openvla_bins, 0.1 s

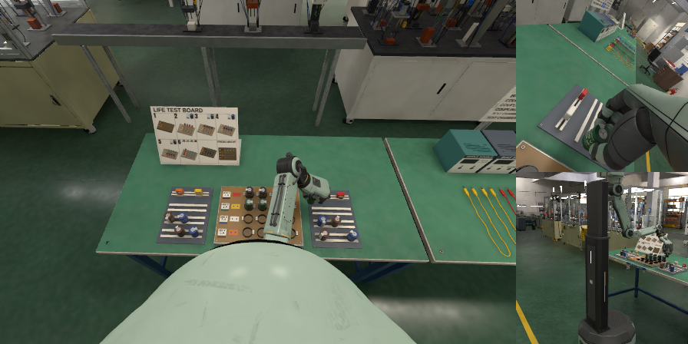R 228 104 952, 0 57 82, 100 3 -3, 26, tips 20 34 148, 31 80 150, 8 78 150, -14 52 68. Base. Head 0 55. Camera 978, 0 -57 -82

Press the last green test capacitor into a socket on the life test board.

118 127 128 127 136 139 23 128 128 128 128 128 128 128 128 128 128 128 128 128 128 128 128 128
